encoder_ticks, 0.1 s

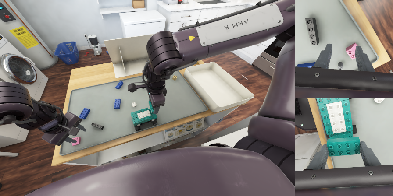R joints 128 32 -112 127 -70 23 91, 363 -96 135, 1 0 -100, 100 5 1, 62. L joints 133 72 -132 140 -80 7 27, 317 269 72, 0 -1 -100, -80 60 0, 46. Torso joints 688. Base. Head -12 54. Camera 125 -14 539, 57 -12 -81, -21 -98 0
3499,2415,772,3497,1252,2315,3079,62,3558,2870,547,3638,1136,2131,2355,46,688,0,0,2048,1910,2662

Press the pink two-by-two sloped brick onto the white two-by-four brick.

3489,2414,756,3511,1267,2298,3038,53,3575,2943,515,3619,1099,2096,2225,46,688,0,0,2048,1910,2662
